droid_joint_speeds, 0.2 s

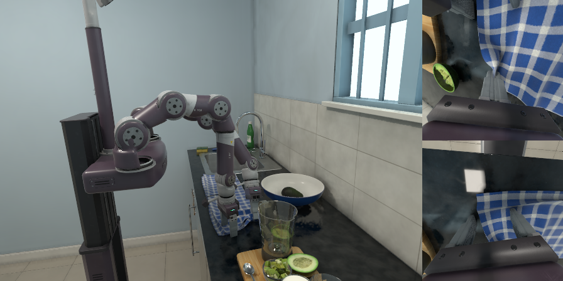R joints -13 59 27 97 -20 -5 19, 382 -108 914, 3 4 -100, -24 97 3, 74. L joints -19 73 26 50 50 32 -23, 509 -66 926, 0 -43 -90, 0 90 -43, 4. Torso joints 928. Camera 213 -1038 1513, 12 96 -24, 99 -14 -6

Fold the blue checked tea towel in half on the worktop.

[0.00, 0.04, -0.02, -0.02, -0.01, 0.02, 0.01, 0.26, 0.00, 0.01, -0.01, -0.01, -0.01, 0.01, 0.01, 1.00, 0.000]
